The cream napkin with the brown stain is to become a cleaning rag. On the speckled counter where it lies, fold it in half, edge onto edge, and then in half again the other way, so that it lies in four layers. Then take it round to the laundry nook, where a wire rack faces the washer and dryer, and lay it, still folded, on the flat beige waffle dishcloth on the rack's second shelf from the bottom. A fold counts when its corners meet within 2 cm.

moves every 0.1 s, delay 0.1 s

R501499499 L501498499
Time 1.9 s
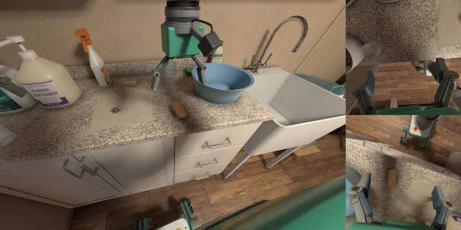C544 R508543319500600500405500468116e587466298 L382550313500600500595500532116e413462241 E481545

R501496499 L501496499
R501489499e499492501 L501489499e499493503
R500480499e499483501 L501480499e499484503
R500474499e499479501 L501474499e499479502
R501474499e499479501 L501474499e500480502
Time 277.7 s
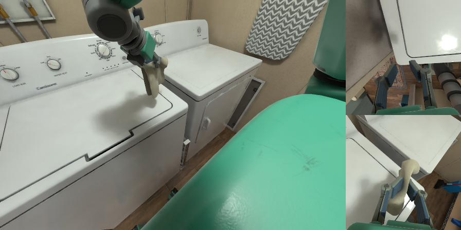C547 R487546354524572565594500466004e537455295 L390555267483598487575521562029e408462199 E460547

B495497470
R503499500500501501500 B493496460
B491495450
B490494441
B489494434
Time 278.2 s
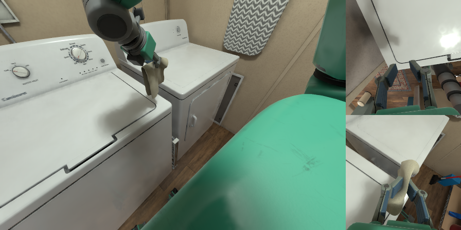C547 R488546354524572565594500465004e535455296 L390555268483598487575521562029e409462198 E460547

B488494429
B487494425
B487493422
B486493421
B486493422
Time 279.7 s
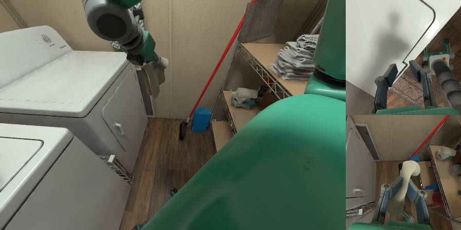C547 R487546354524572565594500465004e536455295 L390554267483598486575522562029e408462199 E460547

B510501485
B517501472
B524501461
B530501450
R502499501500500500500 B535500441
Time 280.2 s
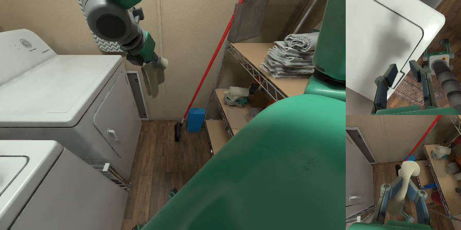C546 R487546355524572565594500465004e537455295 L390555268483598487575521563029e410462197 E460547

B539500434
B543500429
B544500425
B546500422
B545500423
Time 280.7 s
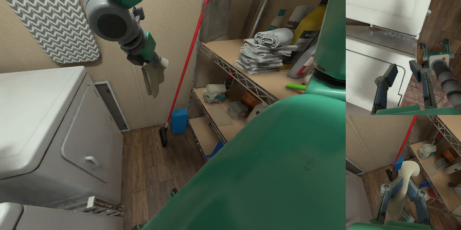C546 R488546355524572565594500465004e538455294 L390555268483598487575521562029e411462196 E460547

B544500425
B541500430
B538501436
B534501444
B528501453
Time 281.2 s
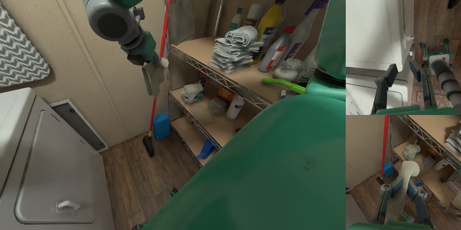C547 R488546354524572565594500465004e538455294 L390555267483598486575522562029e411462196 E460547

B522500463
B515500473
B508500486
hold
hold
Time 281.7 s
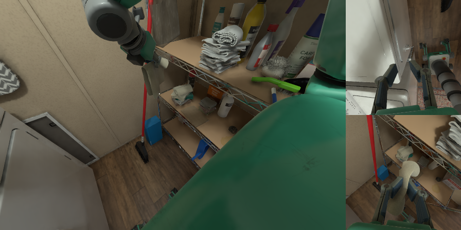C547 R488546354524572565594500465004e538455294 L390555267483598486575522562029e409462199 E460547

hold
hold
hold
hold
hold
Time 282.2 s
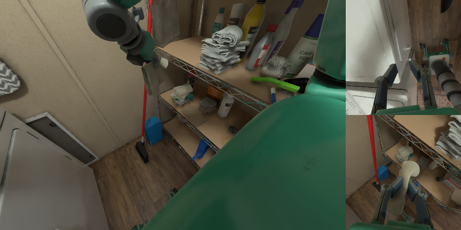C547 R487546354524572565594500465004e537455295 L390555267483598487575521562029e408462200 E460547

hold
hold
hold
hold
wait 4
R504517506501504501500
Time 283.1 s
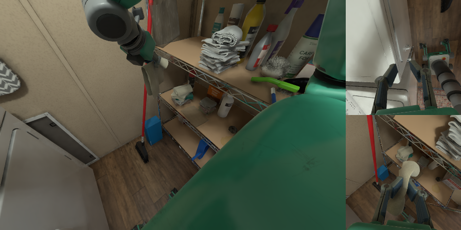C547 R487546354524572565594500465004e537455295 L390555267483598487575521562029e408462200 E460547

R507536512502508501500
R508543516503509501500
R509541517503509501500
R511539517502509500500e470523521
R513538517501509500500e474525525
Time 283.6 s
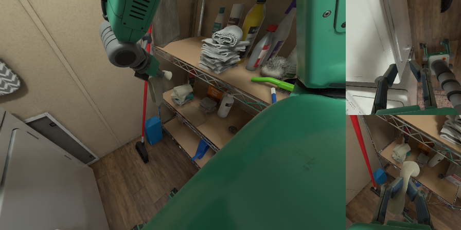C547 R491564361532570564588502453004e523462299 L390555267483598487575521562029e409462200 E460547

R513538519501509500500e475527525
R514538521500509499500e477530525
R514537521500508498500e481532527
R515536521500508498500
R516535523499508498500
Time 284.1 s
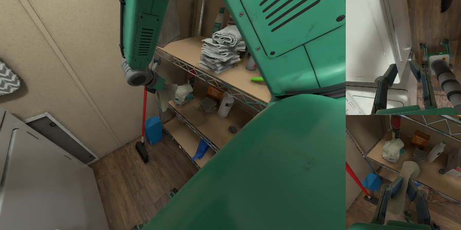C547 R497585372544569558579501439004e511476313 L390555267483598487575521562029e409462199 E460547

R516535523498507497500
R516535523497507497500
R516534524497507497500
R518534526496507496500
R519535528495507495500e506546535
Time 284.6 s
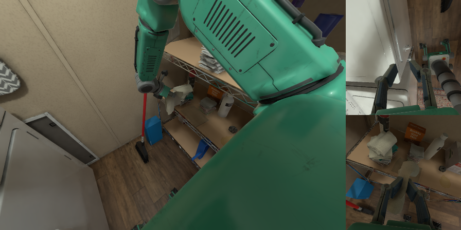C547 R505605385556568548569493428003e507495328 L390554267483598487575521562029e409461199 E460547

R521534531495508495500e511548535
R522533532494508495500
R523529530494507495500
R522523528496505495500
R521516524497504497500
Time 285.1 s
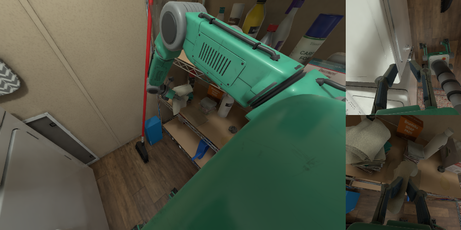C547 R516624401569566531556478420004e512520344 L390555267483598487575521562029e409461199 E460547

R521512520497503498500
R520510519497501498500
R518509518497500497500
R518507517497500497500
R517505515497499498500
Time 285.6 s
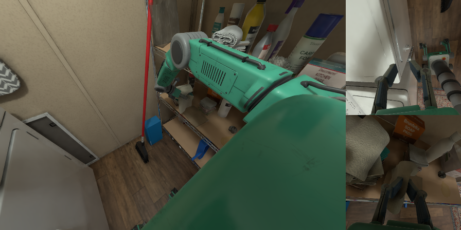C547 R527632413574564523551470419004e518536351 L390555267483598487575521562029e408461199 E460547

R516503513497498498500
R514501511497498499500
R509500506
hold
hold
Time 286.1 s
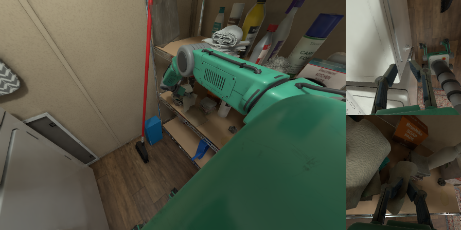C547 R535635421575563521552464422004e523543353 L390555267483598487575521562029e408461199 E460547

hold
hold
hold
R500497498
hold
R500497498
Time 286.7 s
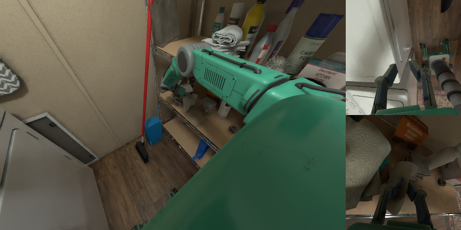C547 R535635420575563521552464422004e523543353 L390555267483598487575522562029e408461199 E460547

R500497498500500499500
hold
hold
R505505492
R509513485
R511515481501500500500
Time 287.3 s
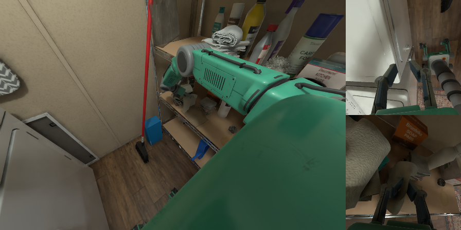C547 R536636419575562521552464422004e523543353 L390555267483598487575521562029e408461199 E460547

R512514481501500501500e504498501
R513513481501500501500
R513514480501500501500
R513514478504500503500
R514513478508500505500
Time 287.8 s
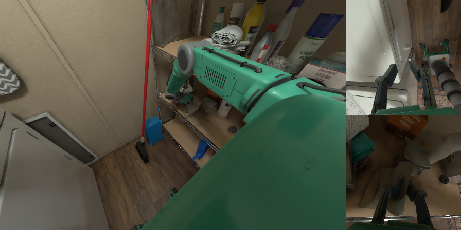C547 R542645410574563523553466422004e523541353 L390554267483598487575522562029e408461199 E460547

R513512478511500507500
R513512479513500509500
R512512480514501510500
R511512482514501510500
R509512485514500510500e474513483
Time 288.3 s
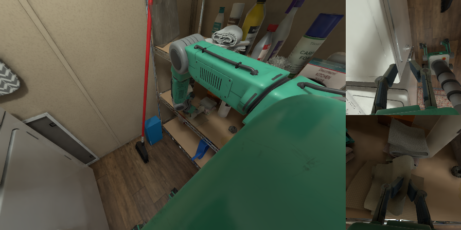C547 R549653399565567536556490417003e516537349 L390554267483598487575522562029e408461199 E460547

R508511486514500509500e474517481
R507508488514501509500e478518482
R506506490513501508500e483518485
R505505492511501507500
R504505493509500507500
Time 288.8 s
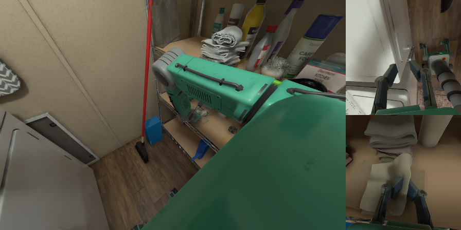C547 R553660393554565553555520419003e503546340 L390555267483598487575521562029e408462199 E460547

R502502496506500505500
R502501498
hold
hold
hold
hold
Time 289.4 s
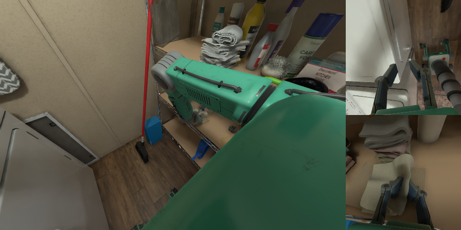C547 R554660391550564559553531421004e503547340 L390554267483598487575521562029e408461199 E460547

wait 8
R501500499500500500535
hold
hold
R501499499
hold
hold
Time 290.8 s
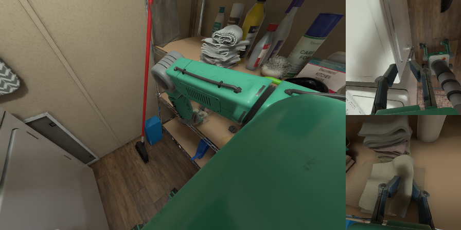C547 R554661391550564559553531421029e503547340 L390554267483598487575521562029e408461199 E460547

hold
R501498499
R501497499
R501496498
R501495498
R501494497
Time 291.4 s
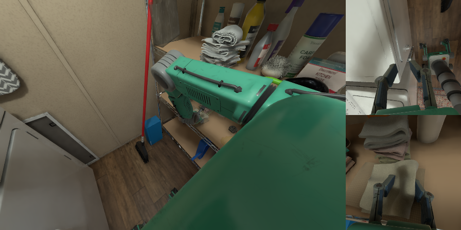C547 R555660391550564559553531421039e503547340 L390554267483598487575521562029e408461199 E460547

R502494497
hold
R501497499
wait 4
R500499500
R501499500
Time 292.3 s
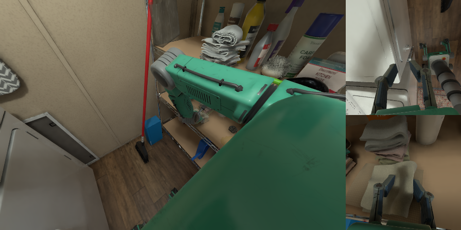C547 R555659390550564559553531421039e503545340 L390554267483598487575521562029e408461199 E460547

hold
hold
hold
R503498496
R506497493
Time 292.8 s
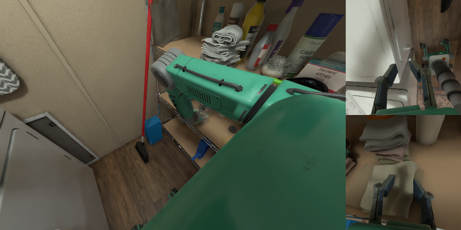C547 R555659390550564559553531421039e503545340 L390554267483598487575521562029e408461199 E460547

R505496493
R502494494
R499489494498500498500
R496483493496500497500
R493477492495500496500
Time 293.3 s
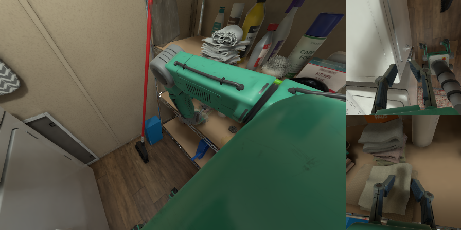C547 R556656387551564557554529421039e502543339 L390554267483598487575522562029e408461199 E460547

R491475491494500496500
R489478492493500496500
R487482493493500495500
R483484495494500495500
R478484497494501495500
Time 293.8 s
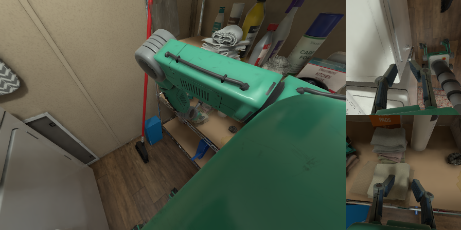C547 R550645383556566550556515418039e495533332 L390554267483598487575522562029e408461199 E460547

R473485499493501495500
R470486501493500495500
R466486503493500495500
R462487504493500495500
R459488506492500495500
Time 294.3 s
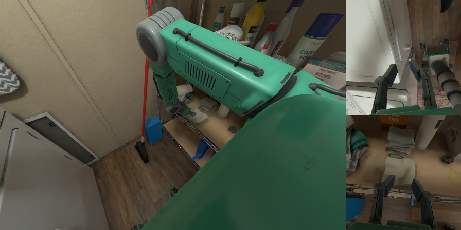C547 R533638384562567541556500417039e498522333 L390554267483598487575521562029e408461199 E460547

R456490508492500495500
R452492509492500495500
R453494509493500496500
R471496505496500497500
hold
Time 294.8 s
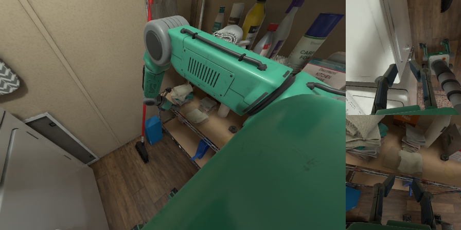C547 R509634389568566532555483418039e501524337 L390554267483598487575521562029e409461199 E460547

hold
hold
hold
R500498500
R507497510499500500472
R520496528496500498500e519511519
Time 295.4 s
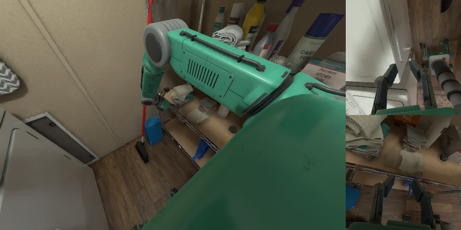C547 R508634389568566532555482418039e501526337 L390554267483598487575521562029e409461199 E460547

R529496538494500496500e527516525
R530498538494500496500
R528498533496499497500
R526498527496499497500
R523498523496499497500
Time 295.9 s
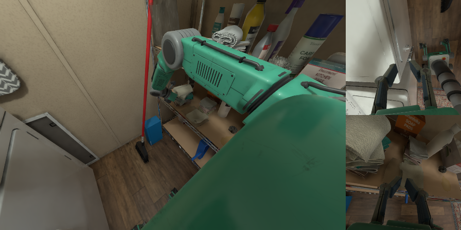C547 R521633406572564525553472420011e512532347 L390555267483598487575521562029e408461199 E460547

R521499521497500497500
R519499519497500498500
R517500515497500498500
R513500509498500498500
R506499503
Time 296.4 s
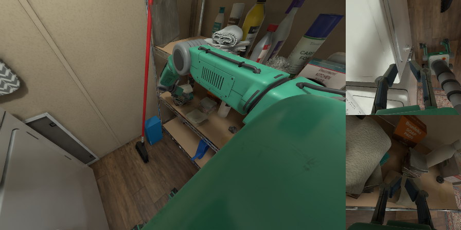C547 R532634418575563520552463423011e520541351 L390555267483598487575521562029e408461199 E460547

hold
hold
hold
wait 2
R499498498
hold
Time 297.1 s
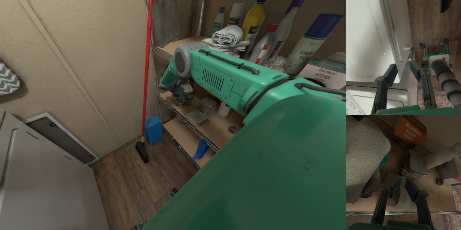C547 R534634419576562520551462423011e521542352 L390555267483598487575521562029e408461199 E460547

hold
hold
R492497490502500501514
R483496481504500503500
R478495477505499504500
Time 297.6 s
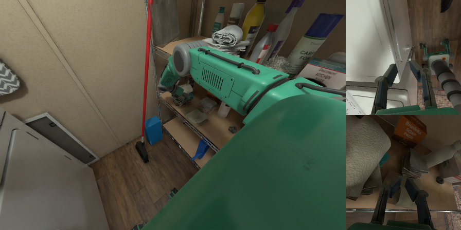C547 R531634416575563522552465422011e519541351 L390555267483598487575522562029e408461199 E460547

R478495476505500503500
R478495474505500503500
R477494472505500504536e485486490
R476492471506500504500
R475490469506501504500
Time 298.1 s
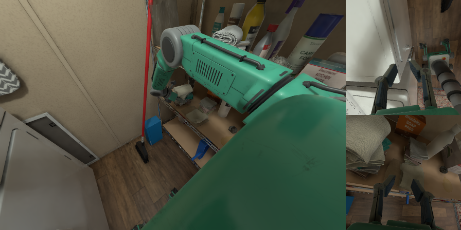C547 R518632403570565529555476420050e511530345 L390555267483598487575522562029e408461199 E460547

R474488466505501504500
R473486464505500504500
R473483462505500503500
R474483464505501503500e485481478
R484489477503501502500
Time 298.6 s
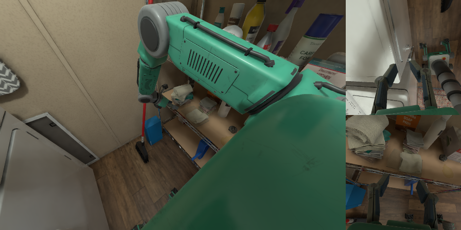C547 R504625385566566536556489418061e500518334 L390555267483598487575521562029e409461199 E460547

hold
R501499500500500500500
hold
hold
hold
hold
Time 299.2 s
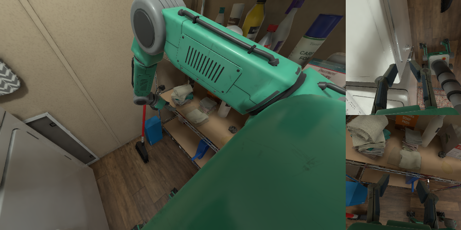C547 R501624381565567537556491417061e498515330 L390555267483598487575521562029e409462199 E460547

R502499500
R502500500
R502499500
hold
hold
hold
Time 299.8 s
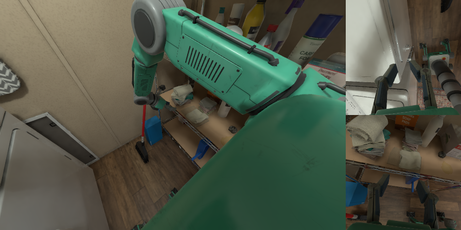C547 R501624381565567537556491417061e498515330 L390555267483598487575521562029e409462199 E460547

hold
hold
hold
hold
hold
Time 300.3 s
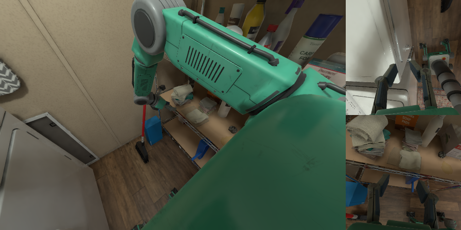C547 R501624381565567537556491417061e498515330 L390555267483598487575521562029e409462199 E460547

done
